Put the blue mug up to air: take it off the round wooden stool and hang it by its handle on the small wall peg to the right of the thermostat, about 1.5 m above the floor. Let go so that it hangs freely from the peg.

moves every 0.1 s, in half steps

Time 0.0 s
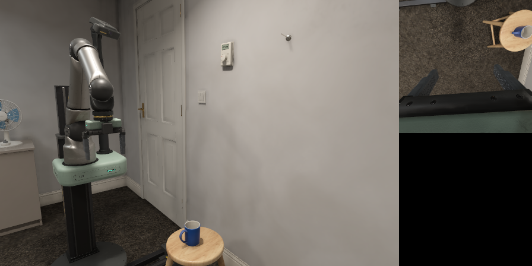C510 R417559455500600500578500562110e372457520

hold
B500504500
B500513500
B500525500
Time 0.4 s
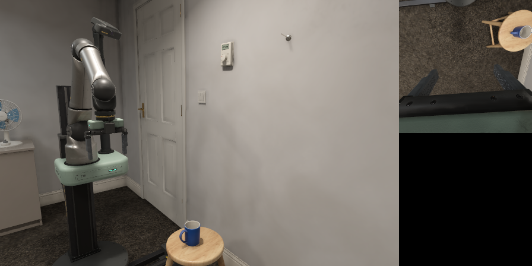C510 R420559457500600500578500562110e374457522

B500537500
B501547500
B501555499
B500560499
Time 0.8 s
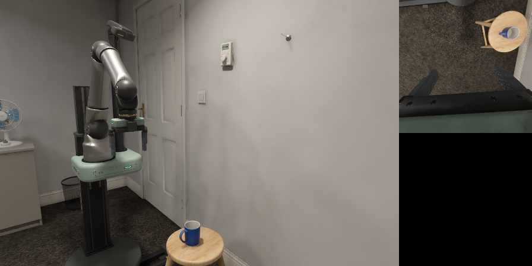C510 R437559470500600500578500562110e389457534

B500562500
B500562500
B501560500
B501555500
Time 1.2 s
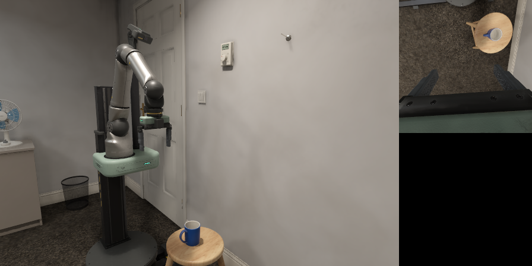C510 R459559487500600500578500562110e411457551

B500547500
B500537499
B500526499
B500515500
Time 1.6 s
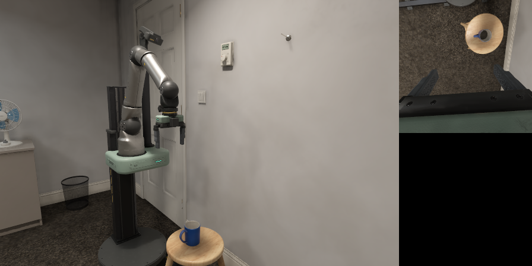C510 R470559496500600500578500562110e424457561

hold
hold
hold
hold
hold
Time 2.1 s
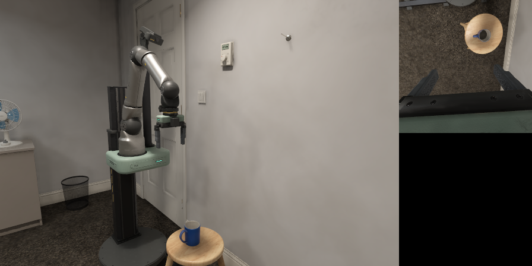C510 R471559496500600500578500562110e425457562

hold
R504514505497502498500
R506528509494504498500
R508536513492504497500
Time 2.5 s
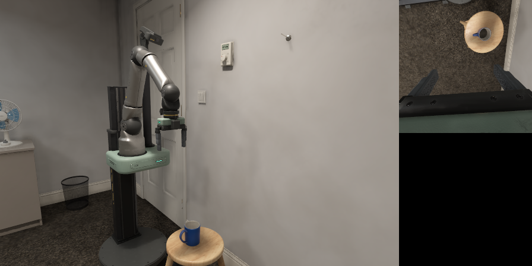C510 R472563498501600497580501561110e426457562

R510544517491506496500
R511552520489508495500
R511556522487508494500
R511560522487508494500
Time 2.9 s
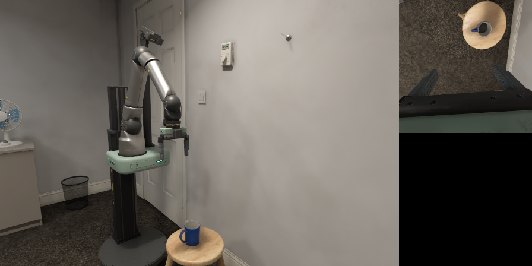C510 R474574502505599488583503556110e428457563

R511564522485508494500
R513570523485510494500
R514574529483510493500
R515576527483510493500
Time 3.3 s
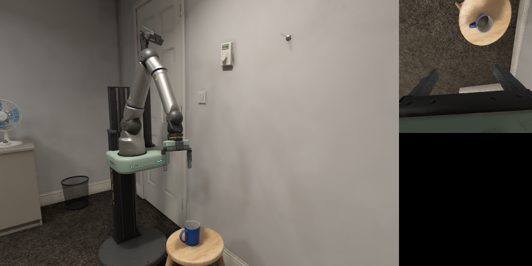C510 R477590508508597475587506549110e437460563

R517578528483510493500
R520582531481512492500
R520582535481512492500
R516582533481510492500
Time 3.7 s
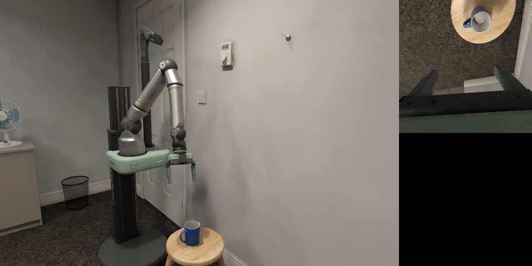C510 R481609515510592462591507540110e459470572

R516584530481510492500
R516586530481512492500
R515584532481512492500
R514580533481510492500e570610582
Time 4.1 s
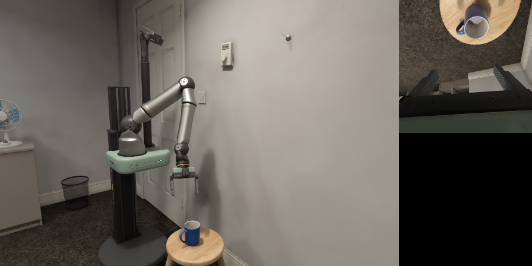C510 R485628522511585448595506531110e482493588

R512578532481510492500e553612585
R511574530483510493500e537614591
R511572530485510494500
R511568527486510493500
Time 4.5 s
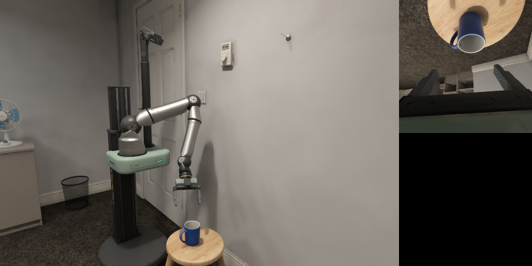C510 R487644528511576437597504522110e491518608

R511566527486510493500
R509560526485508494500
R509554523486506495500
R508550520489506495500
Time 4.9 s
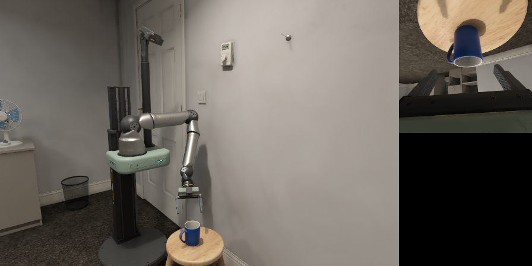C510 R489657533510569428599502516110e487542628

R509544518491506496500
R509538516492506497500
R507530512494504498500
R503518507497502498500
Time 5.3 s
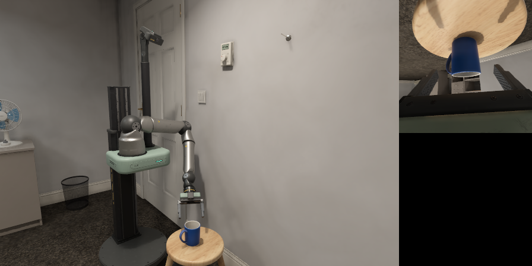C510 R491665536509564424599501512110e475562643

hold
hold
hold
hold
hold
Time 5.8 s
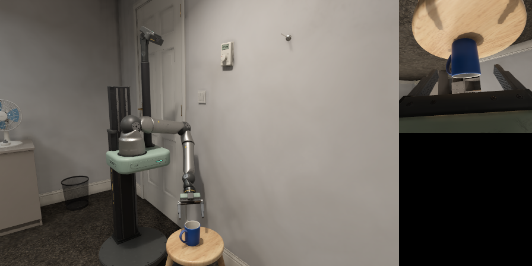C510 R491665536509564424599500512110e474563644

R498498499
hold
hold
hold
R501508491500500500491
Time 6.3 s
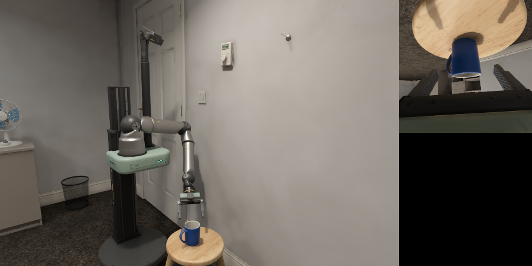C510 R491665536509564424599500512110e474563644

R503514485
R503518478
R504522473
R504526469
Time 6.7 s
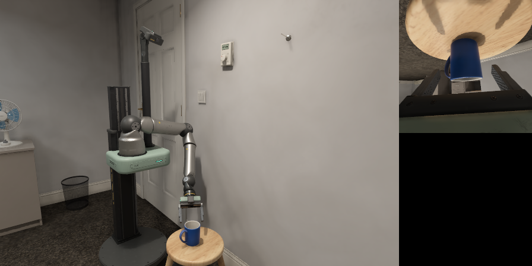C510 R491669531509564424599500512101e478565638

R504528469
R504530469
R504530469500498500500
R503526471
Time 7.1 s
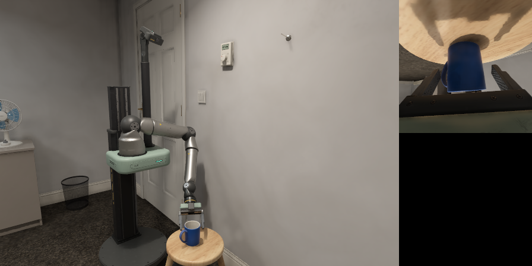C510 R492675524509564424599500512101e483570630

R504522473
R505518479
R502514482
R502508489
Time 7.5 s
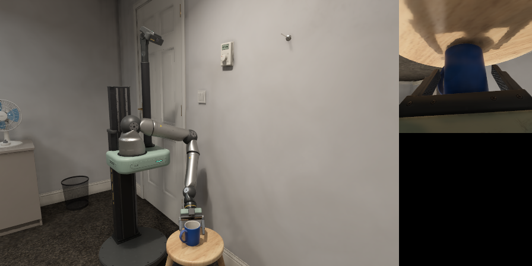C510 R493679519510564424599500513101e485574624

hold
hold
R499500502500500500492
hold
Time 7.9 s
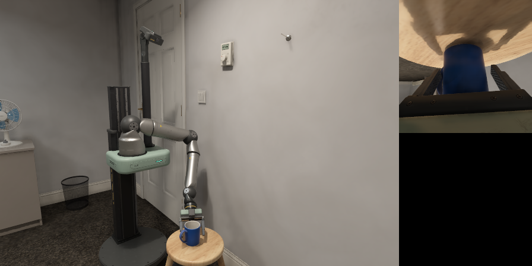C510 R493680519510564424599500513093e485574624

R500500500500500500492
hold
R500500500500500500492
hold
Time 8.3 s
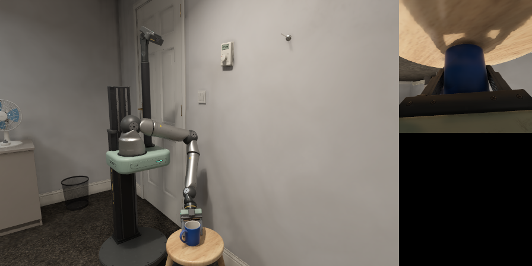C510 R493680519509564424599500513078e485574624

R502500501500500500492
hold
hold
hold
hold
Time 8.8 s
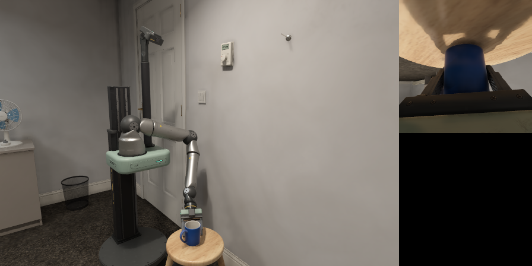C510 R493680519509564424599500513077e485574624

Re511490483
Re525472466
Re530466455
Re534462443
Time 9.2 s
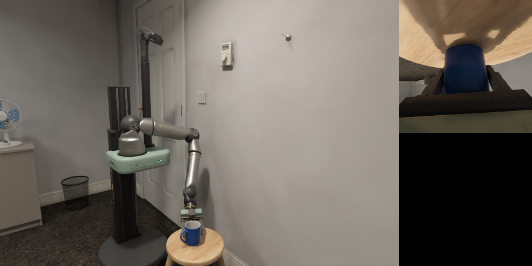C510 R493680519510564424599500513077e489569618

Re533462438
Re531462429
Re529464423
Re525466418
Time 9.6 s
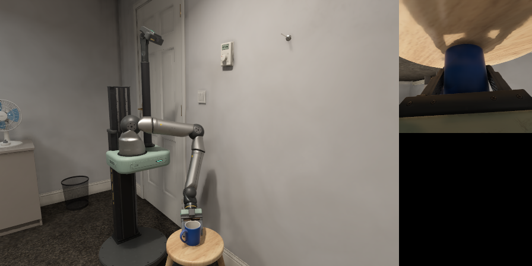C510 R493680519510564424599500513077e496561603

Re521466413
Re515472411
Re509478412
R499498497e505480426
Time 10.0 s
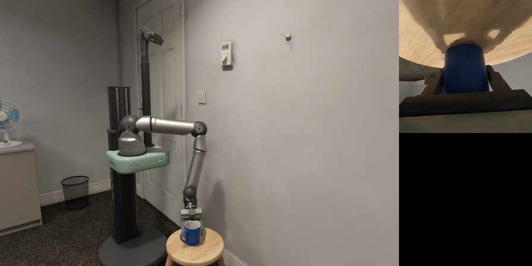C510 R493680519509564424599500513077e500554584

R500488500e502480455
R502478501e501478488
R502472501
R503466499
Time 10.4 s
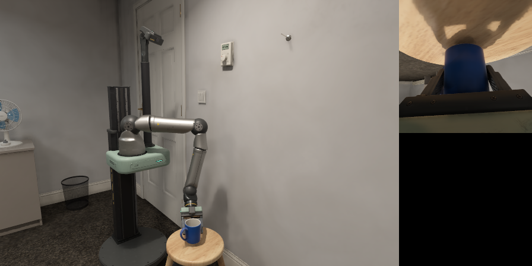C510 R493676519510564424599500513079e500549579

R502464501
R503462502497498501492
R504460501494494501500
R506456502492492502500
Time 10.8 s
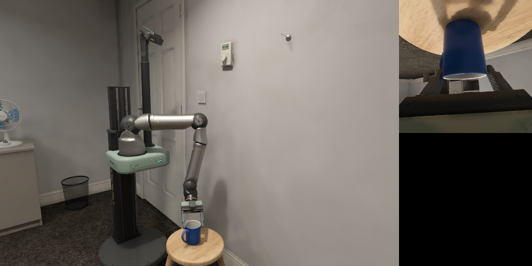C510 R494667519511563423599501515080e500542580

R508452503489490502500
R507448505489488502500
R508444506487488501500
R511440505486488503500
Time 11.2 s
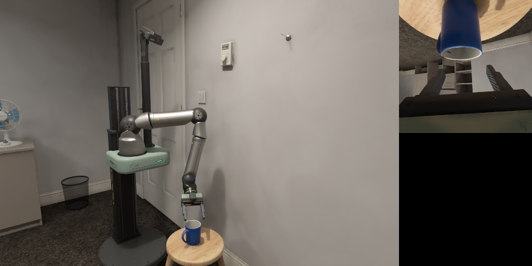C510 R496655520517556419597504523079e499535586

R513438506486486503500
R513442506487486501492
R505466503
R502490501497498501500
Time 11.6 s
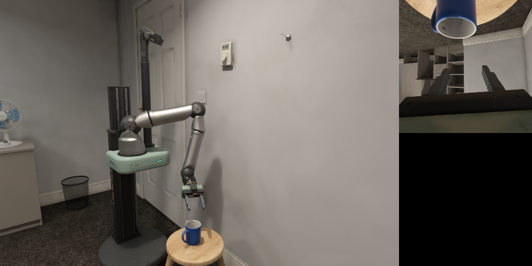C510 R498644522524550417595507531064e497528592

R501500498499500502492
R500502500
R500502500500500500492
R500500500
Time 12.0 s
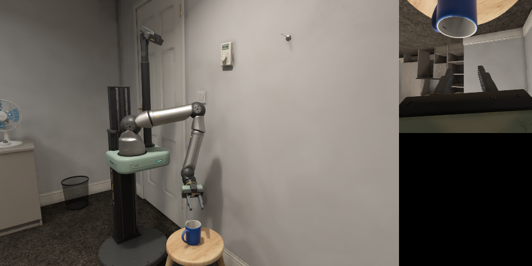C510 R498644521523550416595508531048e497528592

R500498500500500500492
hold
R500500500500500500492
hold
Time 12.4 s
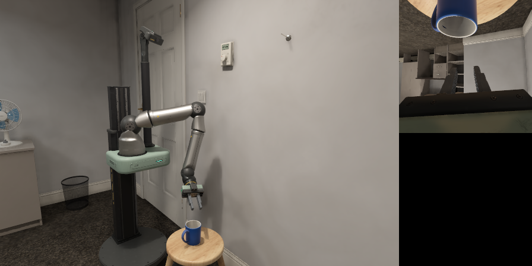C510 R498644521523550416595508531032e497528592

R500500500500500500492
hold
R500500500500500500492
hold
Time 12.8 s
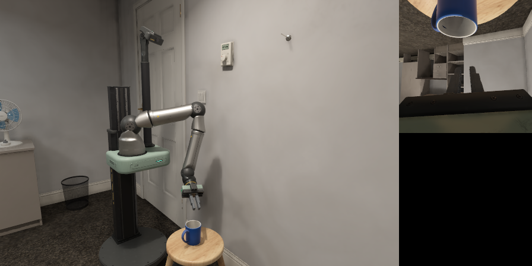C510 R498644521523550416595508531016e497528592

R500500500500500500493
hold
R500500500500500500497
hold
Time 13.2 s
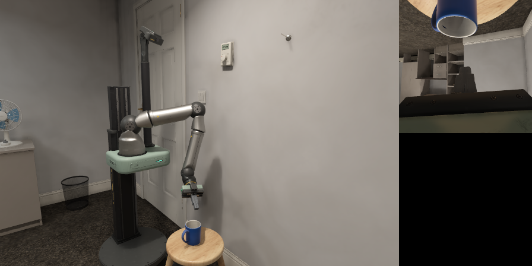C510 R498644521523550416595508531000e497528592

R499504502500500500540
R497510505503500499540
R496516509503500499540
R494520513503502499540
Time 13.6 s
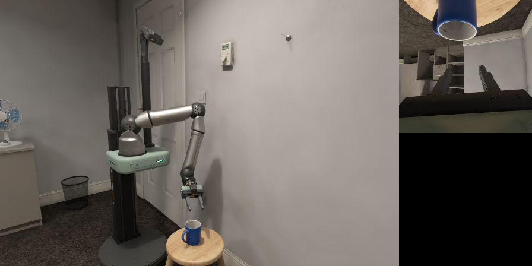C510 R497646522523551417595507531054e497529592

R493526514504502501540
R491528513506502499523
R491530513506502499500
R492534512506502499500
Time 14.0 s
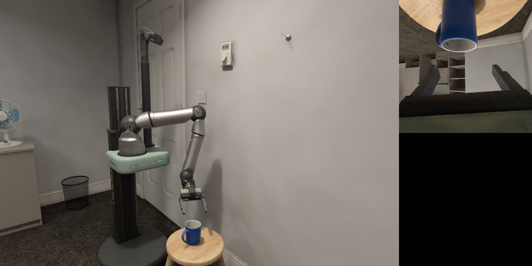C510 R496652526522554419595506530103e498533592

R493536510506502499500
R493536510507500500500
R493536510507500500500
R494538505507502500500
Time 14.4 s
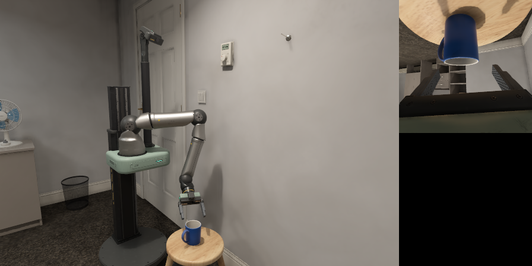C510 R494660528522557421595504529103e499539590

R494538501508502498500
R497536498508502498500
R498534496507502500500
R499534494506502499500
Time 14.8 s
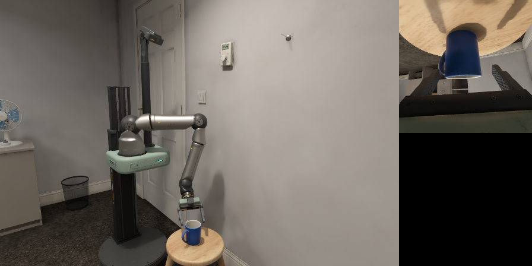C510 R493668527521561424596502528103e500545587

R500532490506502499500
R499528487506502499500
R500526486
R503524485
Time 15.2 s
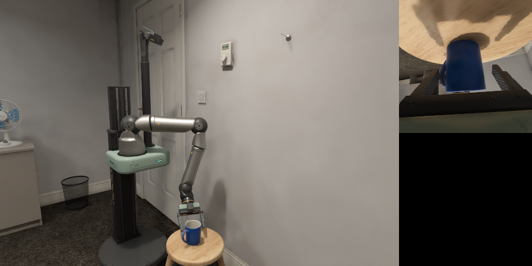C510 R493675525520564426596500527103e500550583

R503520485
R503516485
R503514485
R502512487
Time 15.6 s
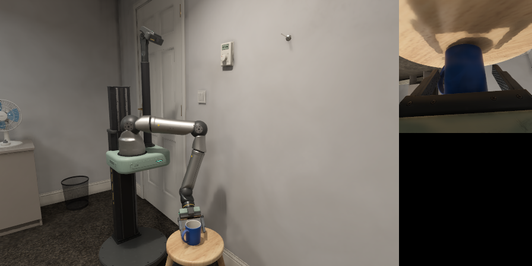C510 R494679521520564426596500527103e500554580

R502508489
hold
hold
hold
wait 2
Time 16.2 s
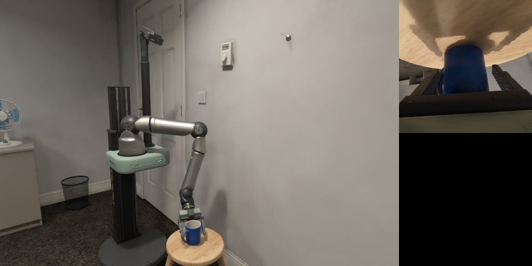C510 R494680520520564426596500527103e500555579

R502502501
hold
R501500503
hold
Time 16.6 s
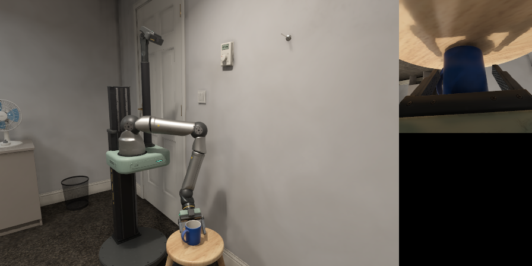C510 R494680521520564426596500527103e500555580

hold
R500500500500500500481
hold
hold
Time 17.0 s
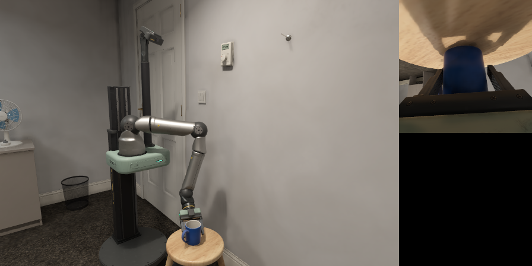C510 R494680521520564426596500527084e500555580

hold
R500500500500500500460
R500500500500500500460
R500500500500500500490
R500500500500500500490
R500500500500500500490
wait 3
R500498500
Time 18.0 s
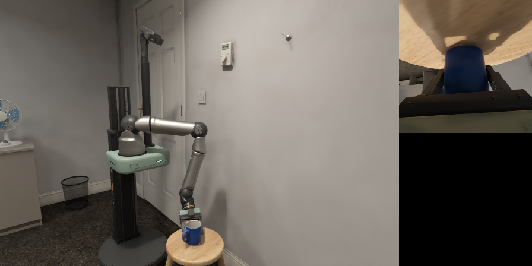C510 R494680521520564426596500527077e500555580

R500494500
R500490500
R500486500
R500486500
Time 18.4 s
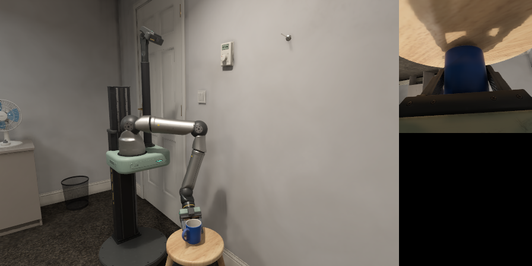C510 R494678521521564426596500527077e500553579

R500486500
R500488500
R500488500
R500490500
